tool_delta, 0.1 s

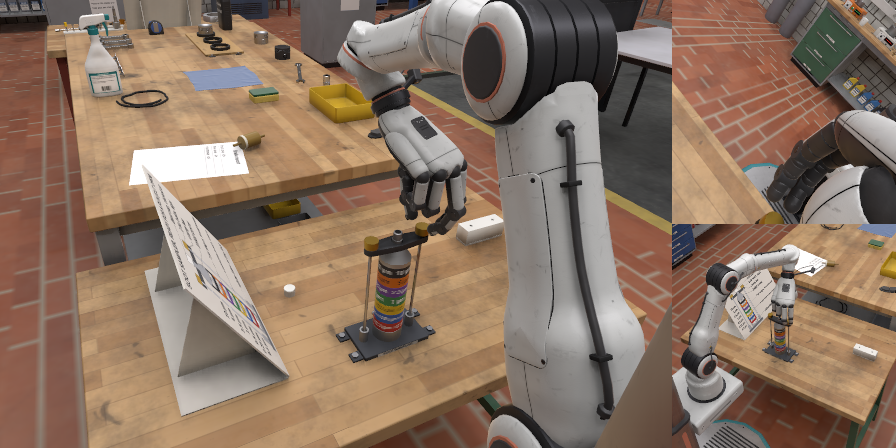R 169 459 734, 0 100 0, 72 0 -70, 32, tips 21 40 177, 34 93 178, 9 94 178, -14 57 94, -30 56 84. Base. Camera 725, 2 55 84, 100 -3 0

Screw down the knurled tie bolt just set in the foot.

R500500500500500481501t500500500i500500500m500500500r500500500l500500500
